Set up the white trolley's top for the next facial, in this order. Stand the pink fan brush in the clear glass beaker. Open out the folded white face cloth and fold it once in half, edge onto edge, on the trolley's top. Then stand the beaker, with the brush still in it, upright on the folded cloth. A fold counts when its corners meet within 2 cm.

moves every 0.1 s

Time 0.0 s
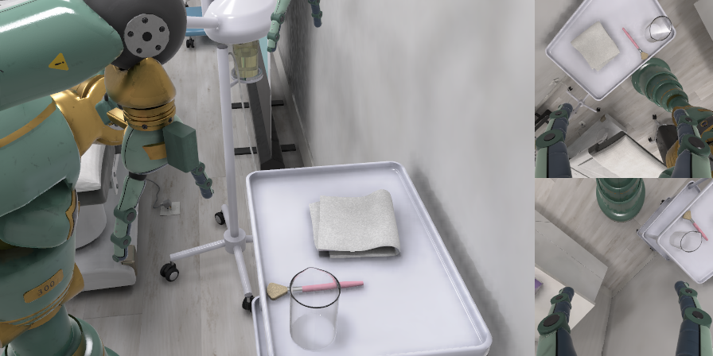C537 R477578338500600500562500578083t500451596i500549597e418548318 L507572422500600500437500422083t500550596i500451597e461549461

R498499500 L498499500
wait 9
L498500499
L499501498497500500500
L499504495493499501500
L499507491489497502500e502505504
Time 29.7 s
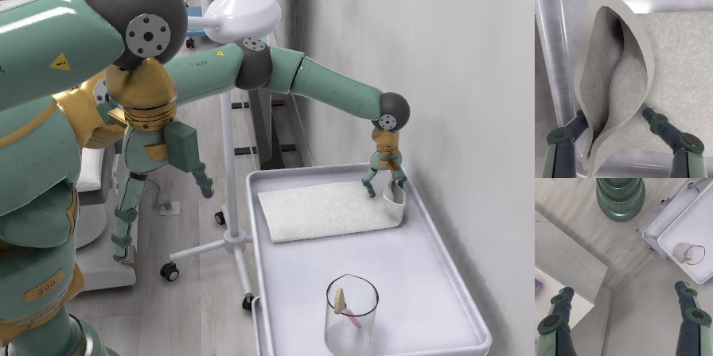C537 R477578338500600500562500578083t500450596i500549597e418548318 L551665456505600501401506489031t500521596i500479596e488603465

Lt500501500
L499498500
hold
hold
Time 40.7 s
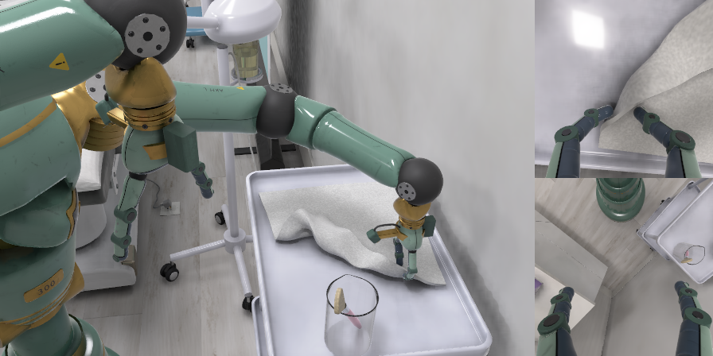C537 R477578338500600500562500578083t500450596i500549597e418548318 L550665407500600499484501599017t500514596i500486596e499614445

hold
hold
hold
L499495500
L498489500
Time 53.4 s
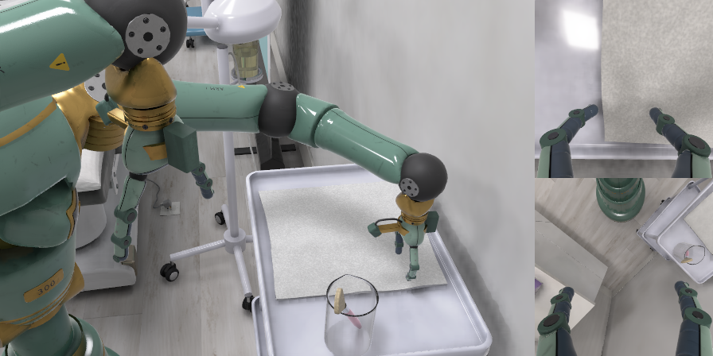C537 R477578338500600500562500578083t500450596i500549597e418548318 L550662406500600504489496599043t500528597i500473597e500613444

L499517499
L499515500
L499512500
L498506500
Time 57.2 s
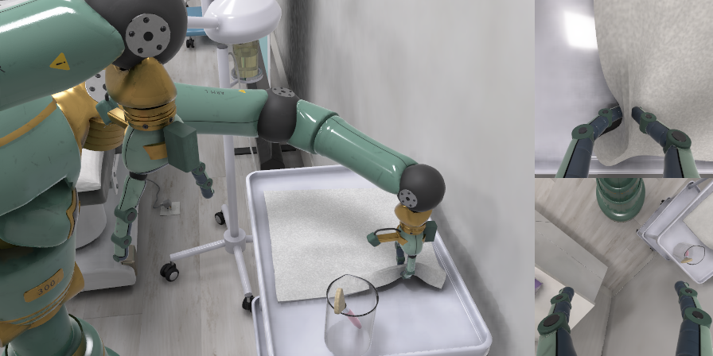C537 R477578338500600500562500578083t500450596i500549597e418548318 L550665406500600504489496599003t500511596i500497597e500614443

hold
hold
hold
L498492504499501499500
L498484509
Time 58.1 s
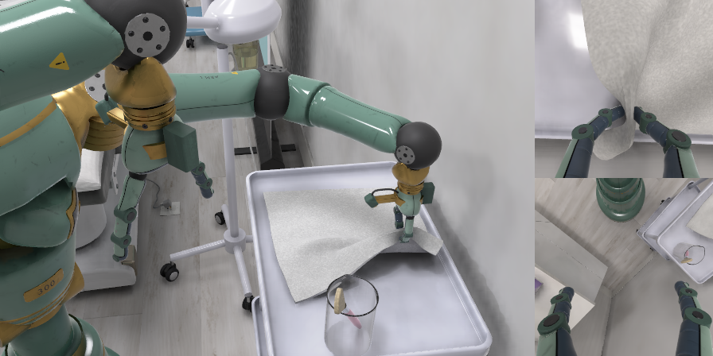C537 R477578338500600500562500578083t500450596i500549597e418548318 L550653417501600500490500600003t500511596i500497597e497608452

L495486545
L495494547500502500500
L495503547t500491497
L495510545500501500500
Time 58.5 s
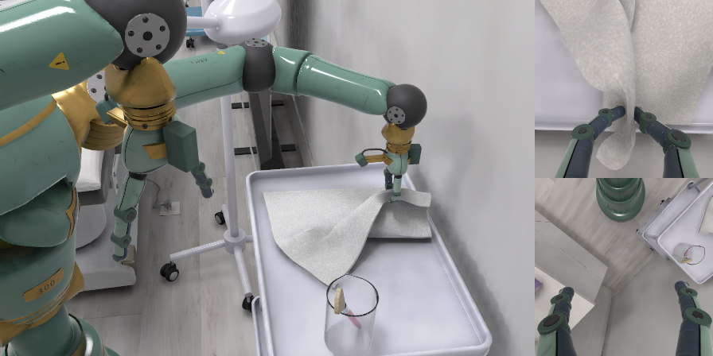C537 R477578338500600500562500578083t500450596i500549597e418548318 L549651437500600500493500600003t500511596i500496597e490602463

L495514537500501500500
L496515528501501500500
L497518521
L497520516
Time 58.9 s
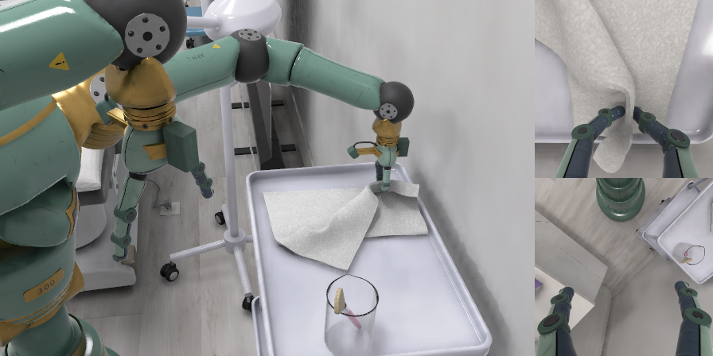C537 R477578338500600500562500578083t500450596i500549597e418548318 L548657449500600500494500600003t500511597i500496597e488600466

L497518512500501500500
L497514509
L498508505
hold
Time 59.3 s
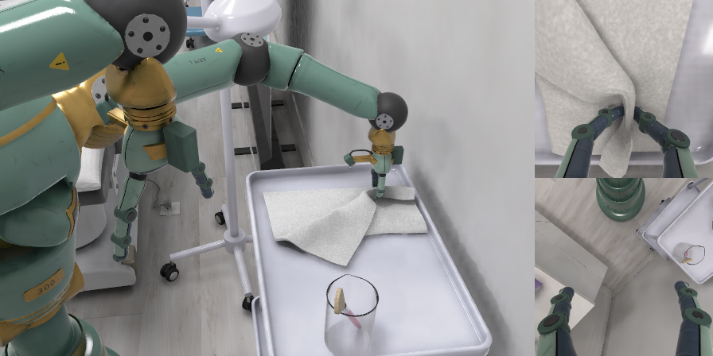C537 R477578338500600500562500578083t500450596i500549597e418548318 L547664454500600500495500600003t500511597i500496597e488602466

hold
hold
L498499500
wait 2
Lt500494497i500508496
Lt500501499i500496499
Lt500507500i500486500
Lt500508500i500484500
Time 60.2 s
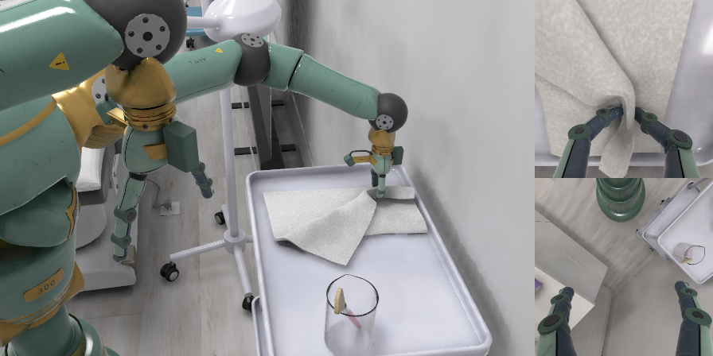C537 R477578338500600500562500578083t500450596i500549597e418548318 L547664454500600500495500600009t500513596i500493596e488602466

Lt500508500i500486500
Lt500504500i500493500
Lt500501500
hold
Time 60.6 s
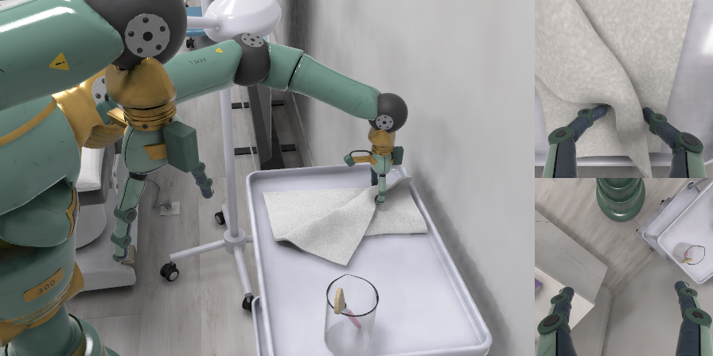C537 R477578338500600500562500578083t500450596i500549597e418548318 L547664454500600500495500600029t500520597i500481597e488602466

L498493500
L498487500
L497481498
L496476496t500503500i500497500
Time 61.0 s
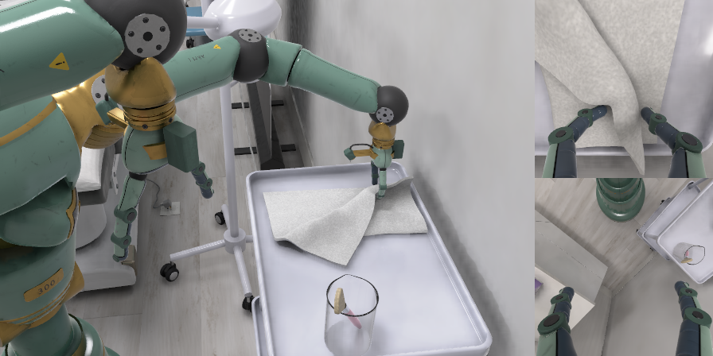C537 R477578338500600500562500578083t500450596i500549597e418548318 L547661454500600500495500600028t500520597i500480597e487600467

L491476489500497501500
L486480479499493502500
L481482470499491504500i500499500
L477483464499490505500
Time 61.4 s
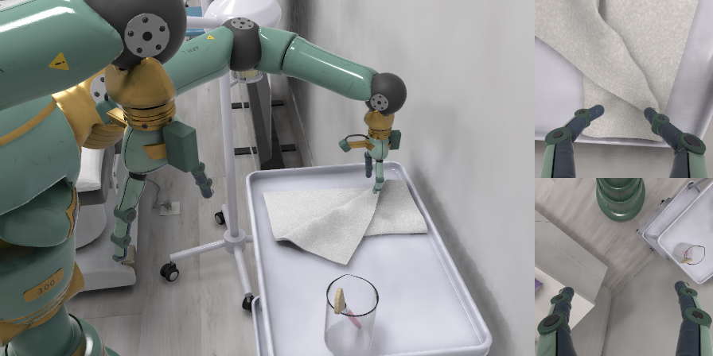C537 R477578338500600500562500578083t500450596i500549597e418548318 L542651446497600499486500599034t500523597i500478597e485596469

L475483462499489504500
L475483461499489504500
L476484464498490505500
L479486467498491504500
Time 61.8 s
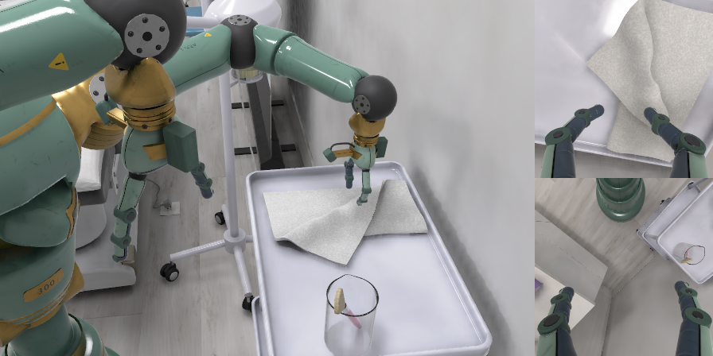C537 R477578338500600500562500578083t500450596i500549597e418548318 L531644429490599497471501596034t500523597i500478597e485595469

L484489475499493503500
L489492483500495502500
L493496491
L496498497
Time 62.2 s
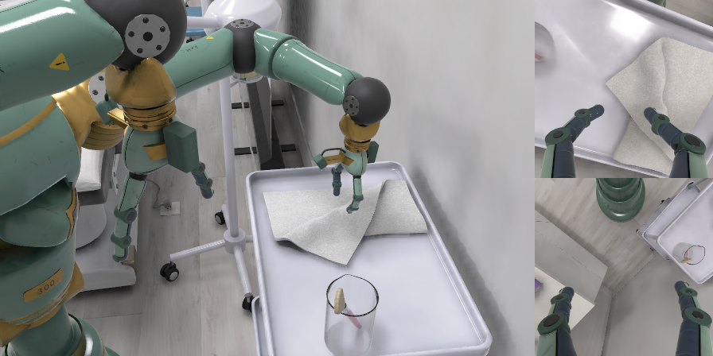C537 R477578338500600500562500578083t500450596i500549597e418548318 L527641422488599495464500593034t500523597i500478597e486597468

hold
hold
L499507500501501499500
L499516499502502498500
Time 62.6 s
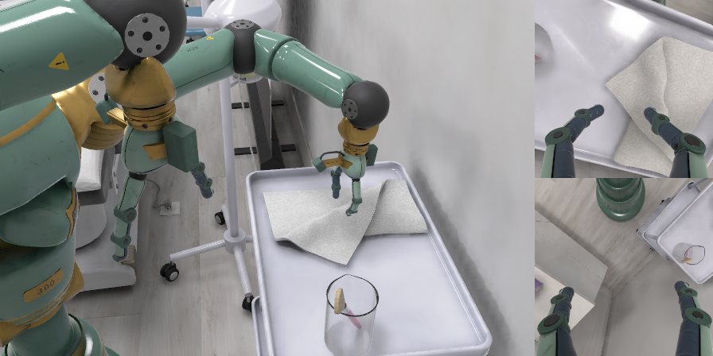C537 R477578338500600500562500578083t500450596i500549597e418548318 L527643421488599496464499593034t500523597i500478597e486597467

L499528498505503495500
L499537498506504494500
L499536499506504494500
L498530499504503495500
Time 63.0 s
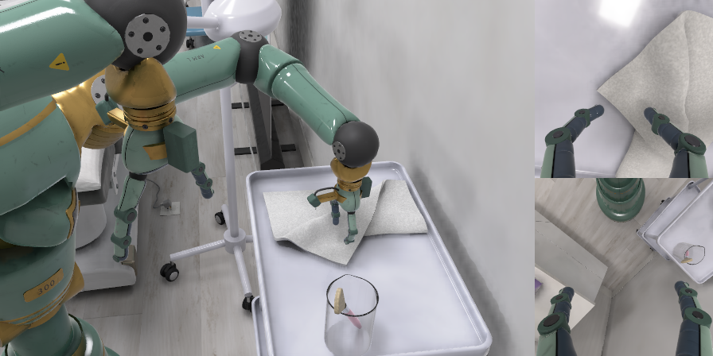C537 R477578338500600500562500578083t500450596i500549597e418548318 L527657421495600504469495595034t500523597i500478597e488600466

L498524499502502498500
L499520500
L499517500
L498514500
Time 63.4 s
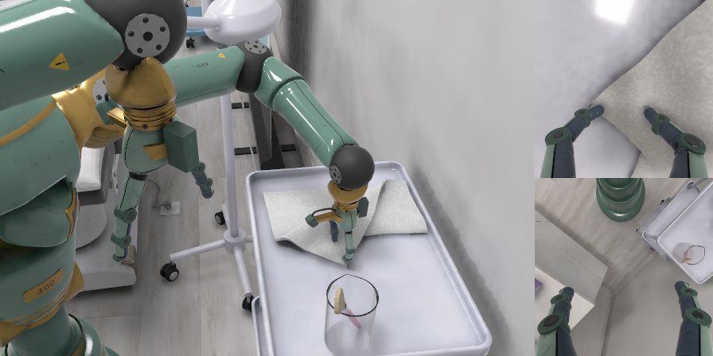C537 R477578338500600500562500578083t500450596i500549597e418548318 L527666421497600506470493595034t500523597i500478597e489604464

L498508500
hold
hold
hold
Lt500495500i500504501
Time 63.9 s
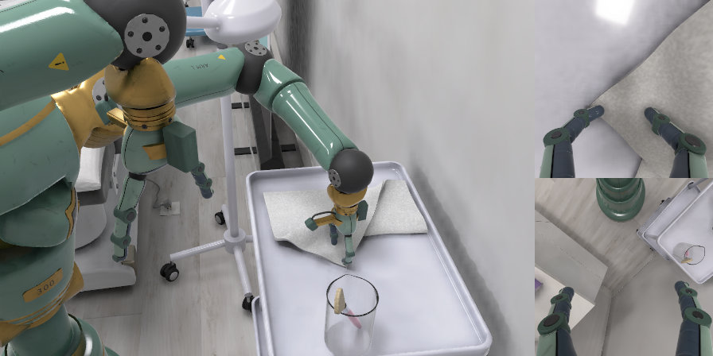C537 R477578338500600500562500578083t500450596i500549597e418548318 L527668421497600505470494595034t500523597i500478596e489605464

hold
Lt500495500
Lt500494500i500504501
Lt500494500i500504501
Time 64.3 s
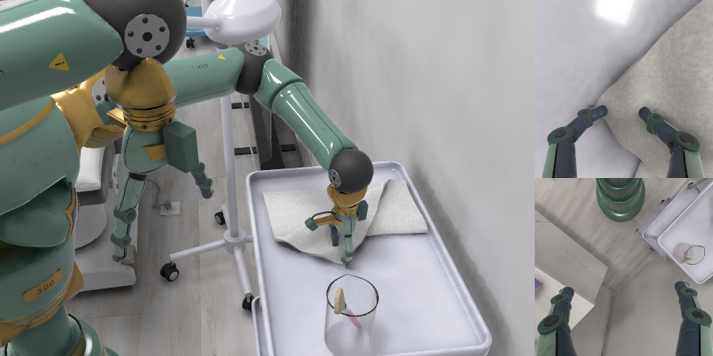C537 R477578338500600500562500578083t500450596i500549597e418548318 L527668421497600505470494595024t500517597i500482596e489605464

Lt500494500i500504501
Lt500494500i500504501
Lt500494500i500504501
Lt500494500i500504501
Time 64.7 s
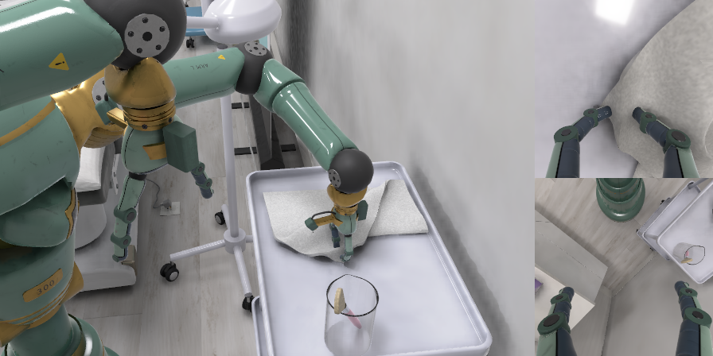C537 R477578338500600500562500578083t500450596i500549597e418548318 L527668421497600506470494595013t500511597i500486596e489605464

Lt500494500i500504501
Lt500494499i500504500
Lt500494499i500504500
Lt500494500i500504501
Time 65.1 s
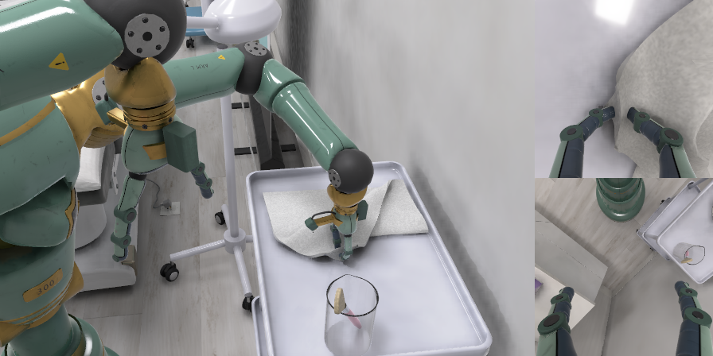C537 R477578338500600500562500578083t500450596i500549597e418548318 L527668421497600506470494595005t500506597i500490596e489605464

hold
Lt500500499i500505500
Lt500500499i500506500
Lt500495498i500504498
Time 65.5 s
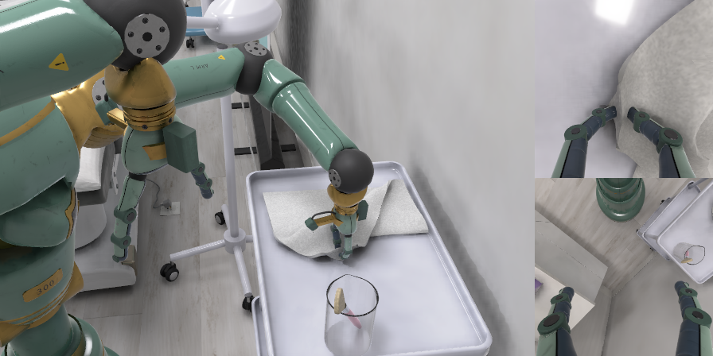C537 R477578338500600500562500578083t500450596i500549597e418548318 L527668421497600506470494595003t500506597i500492597e489605464

Lt500490496i500509496
Lt500488495i500511495
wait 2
Lt500491496
L499499500
L499495500
